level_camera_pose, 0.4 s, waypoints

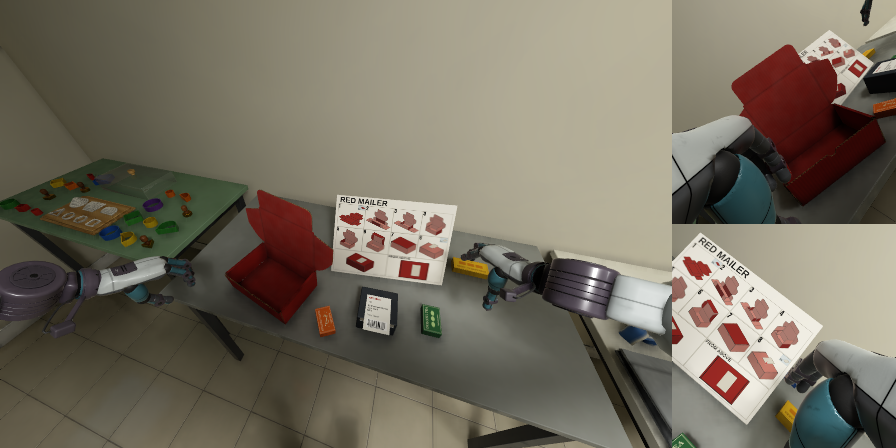R 397 537 364, 2 99 17, 0 -17 99, 119, tips 21 -14 152, 30 130 153, 6 130 155. L -439 551 339, 16 97 19, -62 25 -74, 42, tips 21 -27 153, 30 -90 155, 6 -89 154. Base. Head 0 42. Camera 1516, 0 67 74, 100 0 0
R599634341502599517500483599119t500500500i500500500m500500500 L390638335516597519438525426042t500500500i500500500m500500500 B500500500 E500500

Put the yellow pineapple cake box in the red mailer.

Rt500501500i500499500 L390638335516597519437525426042i500501500 B504464518
